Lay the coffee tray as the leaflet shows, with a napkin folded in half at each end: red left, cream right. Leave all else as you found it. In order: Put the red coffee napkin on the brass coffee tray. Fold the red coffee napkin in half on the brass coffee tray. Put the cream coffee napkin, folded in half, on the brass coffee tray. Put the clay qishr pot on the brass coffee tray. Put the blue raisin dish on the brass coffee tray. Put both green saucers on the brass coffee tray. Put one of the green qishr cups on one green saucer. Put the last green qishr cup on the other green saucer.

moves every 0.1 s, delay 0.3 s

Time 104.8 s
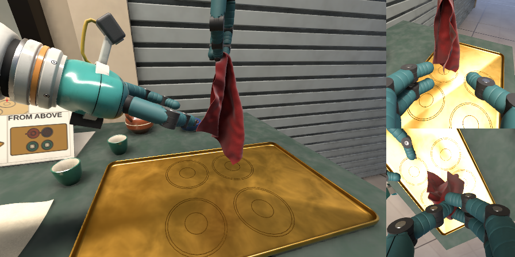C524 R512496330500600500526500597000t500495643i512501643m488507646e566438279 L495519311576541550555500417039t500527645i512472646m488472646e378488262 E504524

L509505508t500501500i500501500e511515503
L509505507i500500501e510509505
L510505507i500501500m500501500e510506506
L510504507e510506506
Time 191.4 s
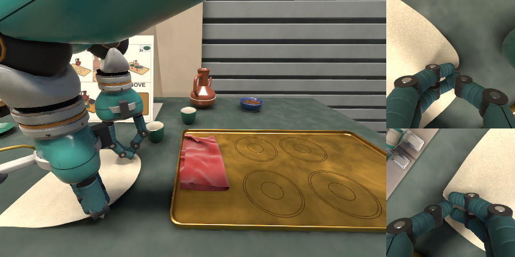C530 R461556290498600502431497573000t500494643i512505645m488506645e532470284 L463555326498600498583502556000t500502645i512497647m488497647e407480281 E500530

R500493500 L499493500
R500497500 L500497500
hold
R500500500 Lt500503500i500499500m500499500
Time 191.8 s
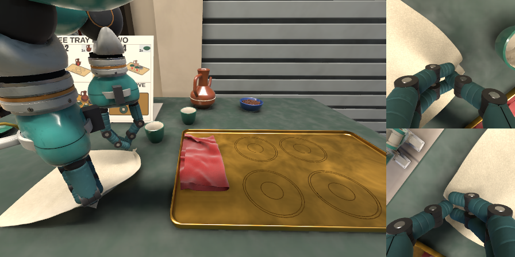C530 R461549290498600502431497573000t500494643i512505645m488506645e533466284 L462549326498600499583502556000t500502645i512497647m488497647e406477280 E500530

hold
hold
L500500500t500499499i500501499m500501499
Lt500496498i500504498m500503498
Lt500495498m500504498
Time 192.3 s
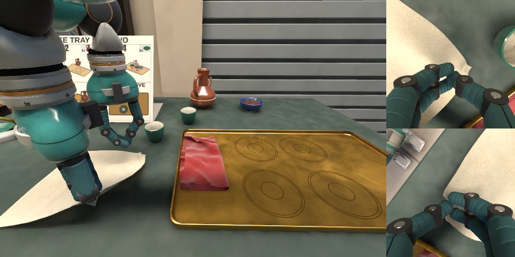C530 R460548290498600502431497573000t500494643i512505645m488506645e533466285 L461548326498600498583502556000t500504645i512496647m488496647e405476280 E500530

Lt500494498i500505498m500505498
Lt500494498
Lt500496498i500504498m500504498
Lt500498499i500502499m500502499
Lt500499499
Lt500497499i500503499m500503499
Lt500496498i500504498
Lm500504498
Lt500497499i500503499m500503499
Lt500497498
hold
Lt500497499
Lt500496498i500504498m500504498
hold
Lt500497499i500503499m500503499
Lt500496498i500504498m500504498
hold
Lt500497499i500503499m500503499
Lt500496498i500504498m500503498
hold
Li500503499m500503499
Lt500495497i500504498m500504498
Lm500505498
Lt500495498
Lt500493498i500506498m500506498
Lt500493497
Lt500496498i500504498m500503498
Lt500501500i500501500m500501500
Lt500500499i500501499m500501499
Lt500497499i500503499m500503499
Lt500495498
Lt500497499i500502499m500502499
L501502500t500502499i500498499m500498499
R499501499 L503504499500499500500t500508500i500493500m500493500
R499503499 L504507497500497500500t500516500i500485500m500485500
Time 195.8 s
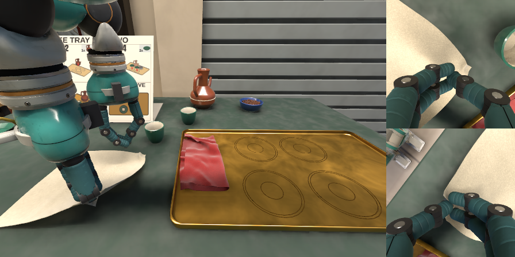C530 R461548290498600502431497573000t500494643i512505645m488506645e533466285 L461548326498600498583502556000t500504645i512497647m488497646e405476280 E500530

R500504500 L504509497500497500500t500509501i500492501m500492501
R500504501 L504510497500497500500t500512501i500487501m500487501
R500504501 L502511498t500505500i500494500m500494500
R500505501 L501513499t500509500i500491500m500491500
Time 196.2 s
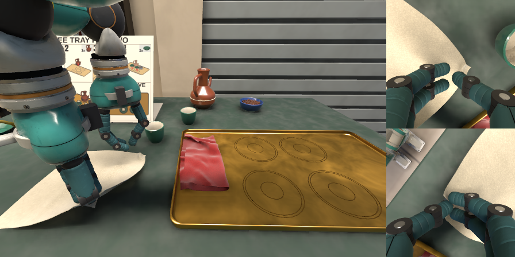C530 R460549290498600502431497573000t500494643i512505645m488506645e532466284 L463550325498600498582502558008t500514645i512488646m488488646e406477281 E500530

R499505501 L500512500
R499505501 L500510501
R500504500 L500508500
R501503500 L500507499
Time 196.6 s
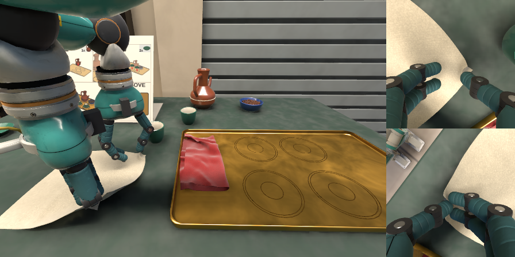C530 R460551291498600502431497573000t500494643i512505645m488506645e532468284 L464556324498600498580502559026t500522645i512479647m488479647e407480281 E500530

R500503500 L500505500
L500503501
R500501500
Lt500500501
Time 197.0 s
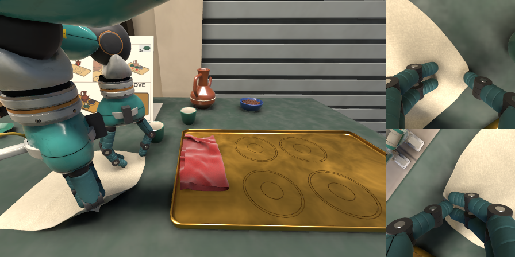C530 R460553291498600502431497573000t500494643i512505645m488506645e532469284 L464559325498600498580502559032t500525645i512476647m488476647e408482280 E500530

hold
Lt500501501
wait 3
Lt500499500i500502500m500502500
Lt500495499i500505499m500505499
L499503499t500491497i500508498m500508498
Lt500490497i500508498
L498502499t500493498i500505499m500504499
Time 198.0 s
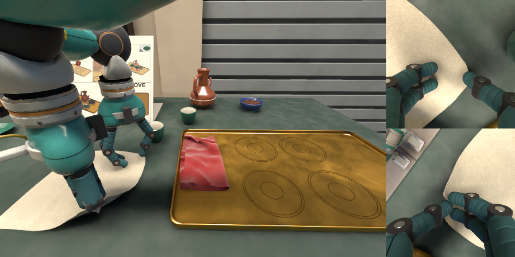C530 R460553291498600502431497573000t500494643i512505645m488506645e532469284 L464559325499600499580502559031t500524645i512476647m488477647e408483280 E500530

Lt500498500i500502500m500501500
Lt500501502m500499501
Li500500501
Lt500503502i500499501m500498501
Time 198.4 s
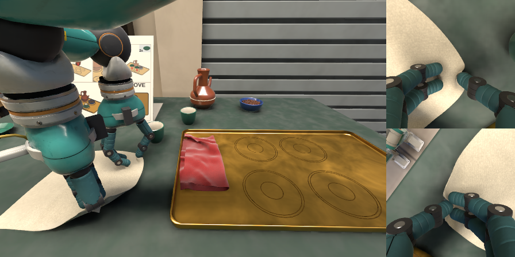C530 R460553291498600502431497573000t500494643i512505645m488506645e532469284 L464559324499600498580502559016t500516643i512482645m488484645e408483280 E500530

L499501500t500505502i500498501m500498501
Lt500506502i500498501
Lt500502501i500499500m500500501
L499502500t500497499i500503499m500503499
Lt500493498i500506498m500506498
L499502500t500492497i500507498m500507498
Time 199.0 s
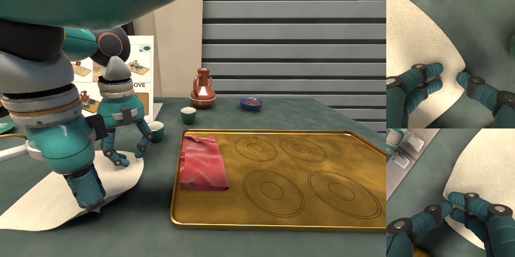C530 R460553291498600502431497573000t500494643i512505645m488506645e532469284 L463559324498600498580502559017t500516644i512482646m488483646e407483280 E500530

Lt500493498
L498500499t500495498i500504499m500504499
Lt500496499
L499500500i500503500m500503500
hold
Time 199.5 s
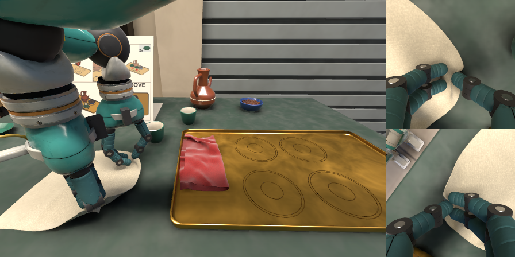C530 R460553291498600502431497573000t500494643i512505645m488506645e532469284 L463559324498600498580502559003t500509642i512489644m488489644e407483280 E500530

L499500499t500498500i500502500m500502500
Li500502500m500502500
L499501499t500498500m500502499
Lt500498500i500502500m500502500
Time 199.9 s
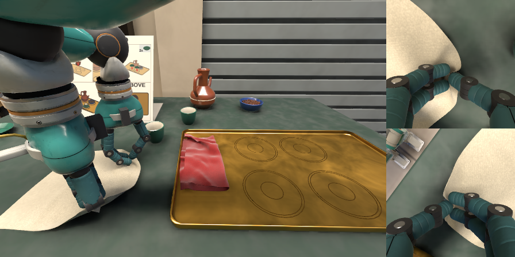C530 R460553291498600502431497573000t500494643i512505645m488506645e532469284 L463559324498600498580502559000t500506641i512491644m488492644e407483280 E500530

Lt500498500i500502500m500502500
L499500500t500498500i500502500m500502500
Lt500498500i500503500m500503500
Lt500497499i500503499m500503499
Li500503499
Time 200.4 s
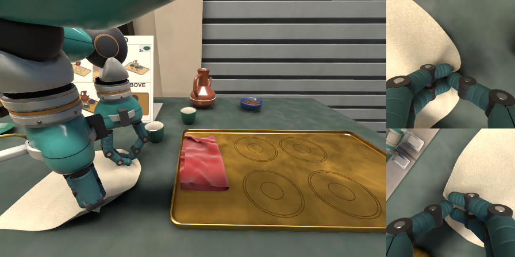C530 R460553291498600502431497573000t500494643i512505645m488506645e532469284 L462559324498600498580502559000t500504641i512493644m488494644e406483280 E500530

Lt500497499i500503499m500503499
hold
hold
Lt500497499i500503499
L499501500
hold
Lt500497499m500503499
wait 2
L500500500t500497499i500503499
L500498499
R500499500 L500496500
R500498500 L500494501t500497499
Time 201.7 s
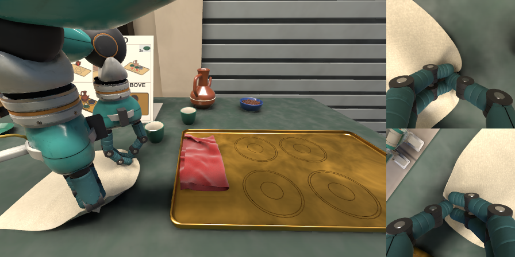C530 R460553291498600502431497573000t500494643i512505645m488506645e532469284 L462559324498600498580502559000t500502642i512496644m488496644e406482280 E500530

R500496500 L500491501m500504499
R500494500 L499488501
R499492499 L498486501t500496499
R498491499e498491499 L498486502i500504499
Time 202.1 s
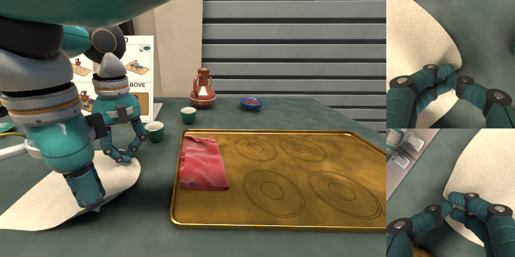C530 R460553291498600502431497573000t500494643i512505645m488506645e532469284 L462557324498600498580502559000t500502642i512496644m488495644e406482280 E500530

R499491499 L498486503t500496498
R500492499 L498486503t500495498m500505498
R500495499 L499491501i500505498
R499496500 L500494501
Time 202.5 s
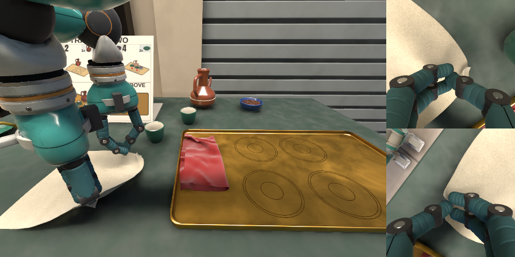C530 R460549291498600502431497573000t500494643i512505645m488506645e532467284 L461551325498600499580502559000t500502643i512496645m488495645e405479280 E500530

hold
hold
L500500500
hold
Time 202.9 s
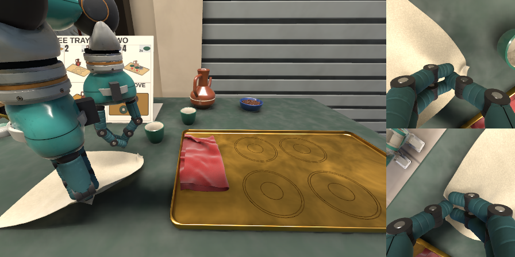C530 R460547290497600502431497573000t500494643i512505645m488506645e532465284 L461548325498600498580502559000t500502643i512496645m488496645e404476280 E500530

hold
L500500500500502500500t500498499i500503499m500503499
R500501500 L500501499500505500500t500505501i500497500m500497500
R500502500 L500503499500509500500t500513502i500491501m500491501
R500503500 L500504499501512499500t500510502i500494501m500494501
R500503500 L501505498501514499500t500514502i500488501m500488501
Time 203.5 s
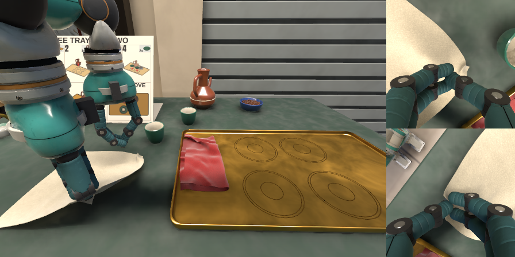C530 R460547290498600502431497573000t500494643i512505645m488506645e532465284 L461547325498600498582502558000t500502643i512496645m488495645e404476280 E500530

R500503500 L501505498500515499500t500506501i500495501m500495501
R500503500 L501506498500515499500t500511501i500489501m500489501
R500503500 L501506498500515500500t500504500i500496500m500496500
R500504500 L501507498500514500500t500509500i500490500m500490500
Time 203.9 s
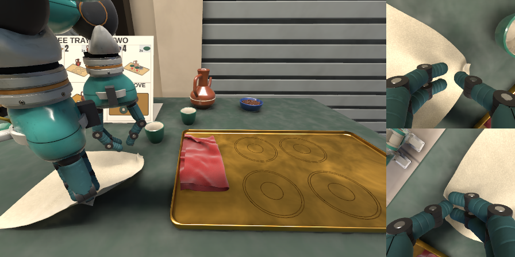C530 R460548290498600502431497573000t500494643i512505645m488506645e532465284 L461549325499600500591501541012t500515645i512487646m488486646e404477279 E500530

R500504500 L501508499500512500500t500502500i500497500m500497500
R500505500 L500511500500510500500t500506500i500493500m500494500
R499505501 L500511500500509501500i500496500
R500505501 L500511500500507501500
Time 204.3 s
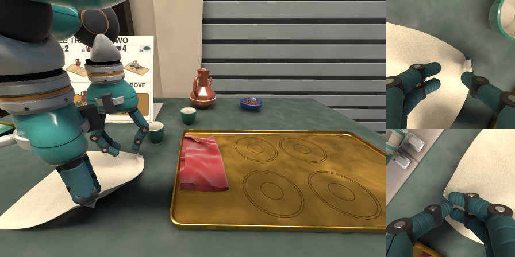C530 R460550290498600502431497573000t500494643i512505645m488506645e531466284 L461552324500600500598500520028t500523646i512478647m488478647e404478279 E500530

R500504501 L500510500500505500500m500498500
R500504501 L500508500
R500503501 L500506500
L500505500
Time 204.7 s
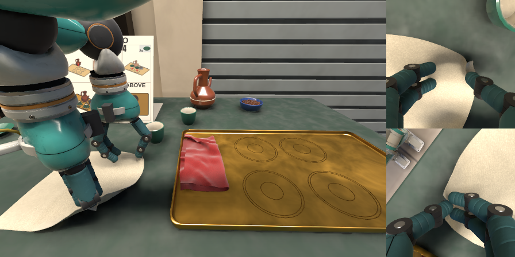C530 R460552291498600502431497573000t500494643i512505645m488506645e531468284 L461557324499600500600501508037t500527646i512474647m488474647e405480279 E500530

L500503500
L499503500500500501500
hold
Lt500501500
R500500501
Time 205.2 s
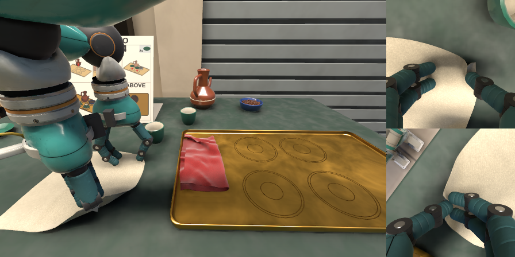C530 R460553291498600502431497573000t500494643i512505645m488506645e531469284 L461559324499600500600501506037t500527645i512473647m488473647e405482279 E500530

hold
L499503500t500496499i500503499m500504499
L498503500t500492498i500507498m500507498
Lt500489497i500509498m500509498
L497503499
L496502499t500491498i500505499m500505499
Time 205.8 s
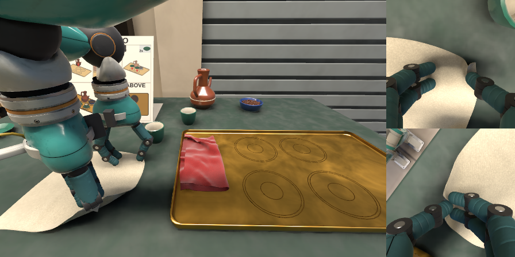C530 R460553291498600502431497573000t500494643i512505645m488506645e531469284 L461559324499600500600501506037t500527645i512474646m488474647e405482279 E500530

R500500500 Lt500494499i500504499m500504499
L498501499t500495500i500503500m500504500
L498501500i500503500
Lt500497500i500503500m500503500
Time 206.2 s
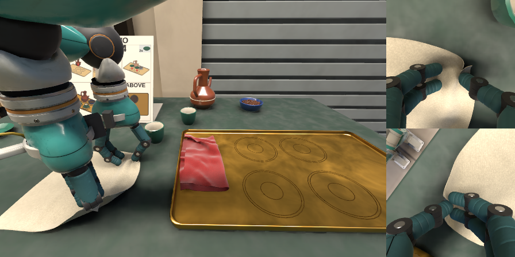C530 R460553291498600502431497573000t500494643i512505645m488506645e531469284 L461560324498600500600502506018t500517642i512483644m488482644e405482279 E500530

L499501499t500496500i500504500m500504500
L499501499
Lt500497500i500503500m500504500
Lt500497499i500503500m500504500
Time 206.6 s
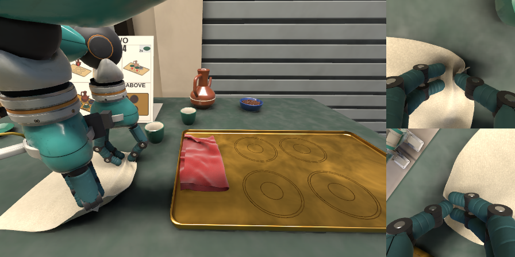C530 R460553291498600502431497573000t500494643i512505645m488506645e531469284 L460560324498600500600502506010t500513642i512486644m488486644e405482279 E500530

Lt500497500i500503500m500504500
Lt500497499i500503499m500504499
Li500503499m500505499
Lt500498499
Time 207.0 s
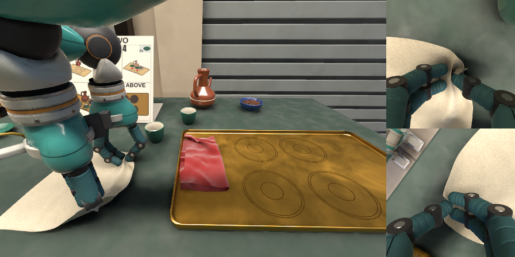C530 R460553291498600502431497573000t500494643i512505645m488506645e531469284 L459560323498600500600502506004t500509642i512489644m488488644e404482279 E500530

L501501500t500498500i500502500
hold
hold
Lm500502500
